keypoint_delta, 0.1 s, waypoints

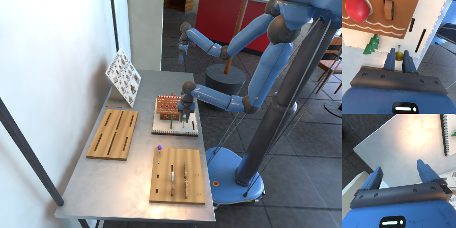R 129 633 1387, 0 100 0, -33 0 -94, 94. L 132 771 861, 0 100 0, 100 0 -1, 23. Base. Camera 872, 4 65 76, 100 -7 0

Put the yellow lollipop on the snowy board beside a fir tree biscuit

R500501500 L501509500477501502522501501 B500500500
